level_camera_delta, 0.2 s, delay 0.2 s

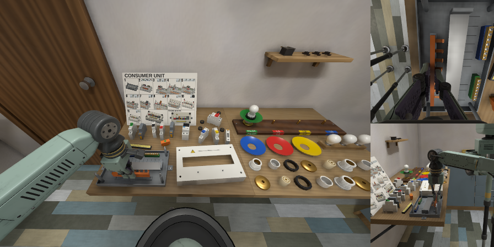R -214 458 226, 0 100 0, 2 0 100, 7. Base. Head 0 42. Camera 516, 0 67 74, 100 0 0

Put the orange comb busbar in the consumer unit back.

R500509500500500500493 B500500500
